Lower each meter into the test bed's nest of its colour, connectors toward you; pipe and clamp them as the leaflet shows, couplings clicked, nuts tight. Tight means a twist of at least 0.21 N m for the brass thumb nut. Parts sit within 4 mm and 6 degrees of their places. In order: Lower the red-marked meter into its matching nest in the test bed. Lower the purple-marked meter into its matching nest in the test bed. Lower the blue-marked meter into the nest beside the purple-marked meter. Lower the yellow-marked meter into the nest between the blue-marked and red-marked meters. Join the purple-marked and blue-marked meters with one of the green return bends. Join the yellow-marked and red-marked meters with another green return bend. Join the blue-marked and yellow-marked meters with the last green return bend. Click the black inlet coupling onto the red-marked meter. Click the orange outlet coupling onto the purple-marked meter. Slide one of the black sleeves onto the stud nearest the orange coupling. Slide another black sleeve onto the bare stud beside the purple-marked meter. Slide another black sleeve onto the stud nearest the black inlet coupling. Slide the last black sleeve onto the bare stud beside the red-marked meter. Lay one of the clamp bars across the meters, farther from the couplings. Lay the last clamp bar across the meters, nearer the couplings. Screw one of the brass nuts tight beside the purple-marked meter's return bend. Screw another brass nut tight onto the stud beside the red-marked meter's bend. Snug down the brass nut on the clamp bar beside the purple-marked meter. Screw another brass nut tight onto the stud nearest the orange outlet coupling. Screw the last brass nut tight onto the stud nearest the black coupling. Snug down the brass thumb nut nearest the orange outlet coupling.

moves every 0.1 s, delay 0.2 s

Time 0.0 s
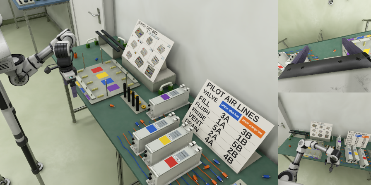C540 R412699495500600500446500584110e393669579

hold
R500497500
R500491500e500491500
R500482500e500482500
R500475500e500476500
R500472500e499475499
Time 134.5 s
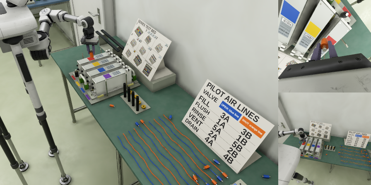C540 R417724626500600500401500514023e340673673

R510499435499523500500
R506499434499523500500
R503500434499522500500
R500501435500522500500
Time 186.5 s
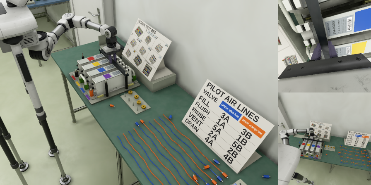C540 R453738623500600500415500447023e375680669

hold
hold
hold
R500492501
R499482502
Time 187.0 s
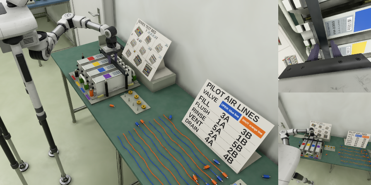C540 R453738623500600500415500447038e375680669

R498476510
R497476521
R494482538
R492488551
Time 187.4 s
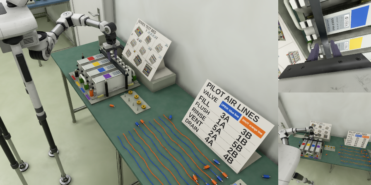C540 R453731626500600500415500447038e374678669

R490492560
R490492562
R490492562
R490492561
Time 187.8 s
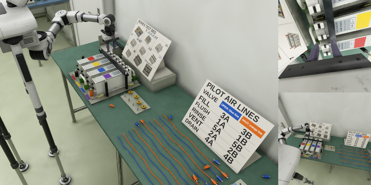C540 R449726647500600500415500447038e364676672

R490493562
R490493562
R490493562
R489492562
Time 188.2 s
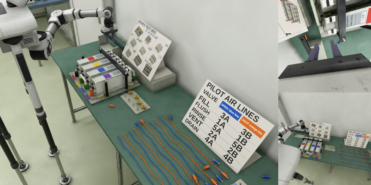C540 R446723673500600499415500447038e356677673

R490492562
R490492562
R490493561
R490492562
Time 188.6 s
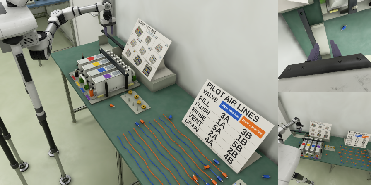C540 R441720698500600499415500447038e355677673

R492492560
R492493557
R493497546
R495500534
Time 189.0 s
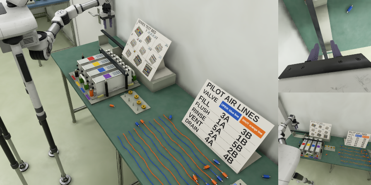C540 R437717723500600499415499447038e364676672

R498505520
R500508510
R501507504
hold
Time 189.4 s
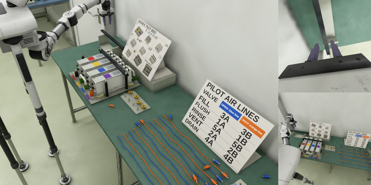C540 R435718736500600499415500447038e378676668

hold
hold
R504508494500500500504
R509517488
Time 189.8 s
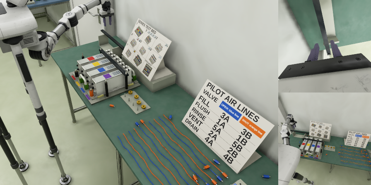C540 R435719736500600500415500447038e379677668

R514529480
R518536475500499500500
R517537474
R514532478
